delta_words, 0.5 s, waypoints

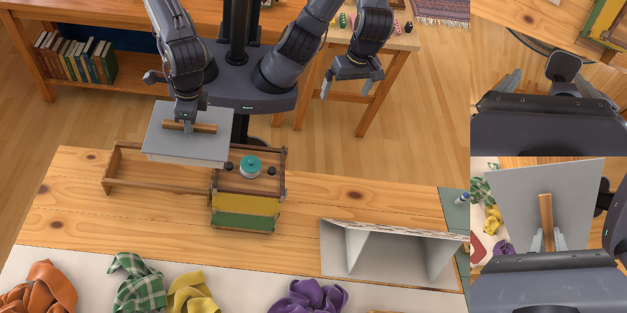R -72 738 606, 0 100 0, 9 0 100, 20. L 348 731 737, 0 100 0, -99 0 -16, 110. Camera 1122, 5 82 57, 100 -6 0

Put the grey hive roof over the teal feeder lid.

R right 121 up 42 near 29 tipaway 0 close 10 L right 1 tipaway 0
